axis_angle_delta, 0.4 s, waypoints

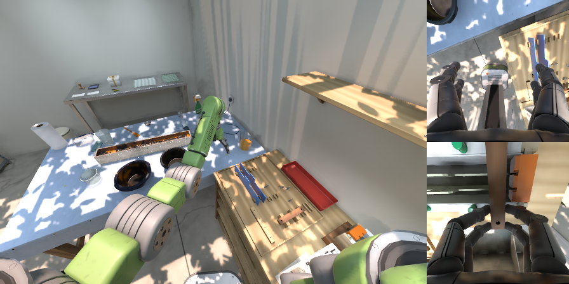R 13 -675 149, 0 0 -100, -94 -35 0, 20, tips 18 -18 146, 18 18 146, -18 18 146, -18 -18 146. L 635 -38 293, 0 0 -100, 0 -100 0, 126, tips 18 74 147, 18 -74 147, -18 -74 147, -18 74 147. Base. Camera 116 -8 837, 73 -4 -68, -6 -100 0

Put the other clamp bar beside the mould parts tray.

right position: 0.0 0.0 1.2; rotation: -0.46 -0.42 -0.78 0.1; gripper: 0.5; thumb: 0.0 1.7 -0.7; index: 0.0 -2.5 -1.1; middle: 0.0 -2.6 -1.2; ring: 0.0 2.6 -1.2
left position: 0.0 0.0 0.0; rotation: -0.71 -0.70 -0.03 0.1
base: 0.0 0.0 0.0
